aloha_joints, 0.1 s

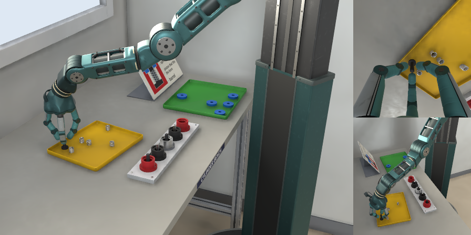R joints 34 40 40 -20 -44 -148, 531 -340 866, 0 0 -100, -56 83 0, 22, tips 0 -19 152, 17 10 152, -17 10 152. Torso joints 781. Base. Camera 1043 892 1576, -55 -71 -45, -79 61 1
[0.600, 0.699, 0.698, -0.348, -0.769, -2.586, 0.15, 0.000, -0.019, 0.152, 0.017, 0.010, 0.152, -0.017, 0.010, 0.152, 0.781, 0.000, 0.000, 0.000]

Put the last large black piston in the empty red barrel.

[0.600, 0.699, 0.698, -0.349, -0.768, -2.585, 0.14, 0.000, -0.017, 0.152, 0.015, 0.008, 0.152, -0.015, 0.009, 0.152, 0.781, 0.000, 0.000, 0.000]
